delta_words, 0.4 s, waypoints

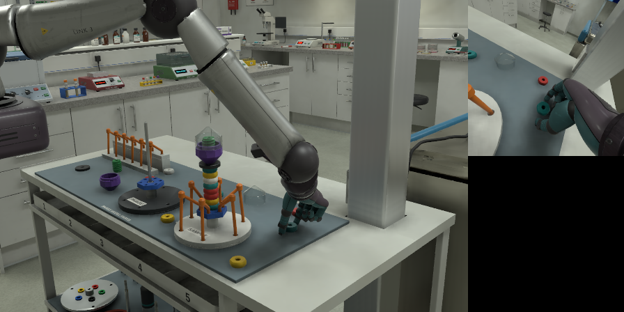R 111 462 1000, -27 94 22, 62 0 78, 28, tips 16 17 125, 15 75 126, 6 44 74, -10 40 66, -22 39 59. Base. Camera 486, -1 29 96, 100 3 0

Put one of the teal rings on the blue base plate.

R left 1 down 2 ccw 1 close 20t499506499i500495499m500500500r500501499l501500499 B500500500
